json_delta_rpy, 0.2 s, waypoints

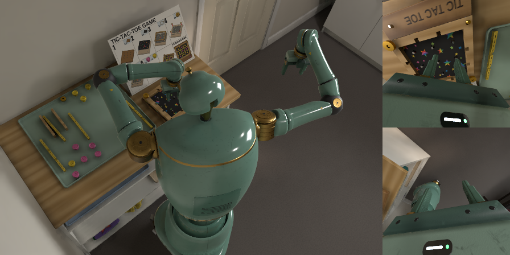R 405 -509 204, 0 0 -100, -17 -99 0, 75. L 441 51 100, 3 0 -100, -6 100 0, 40. Base. Camera -499 257 1386, 50 -17 -85, -23 -97 5

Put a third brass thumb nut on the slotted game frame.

{"right": {"position": {"x": -0.1, "y": 0.0, "z": 0.0}}, "left": {"position": {"x": -1.5, "y": 25.2, "z": -1.5}, "rotation": {"roll": 0.0, "pitch": 0.0, "yaw": 10.0}}, "base": {"forward": 0.0, "left": 0.1, "turn_left": 0.0}}
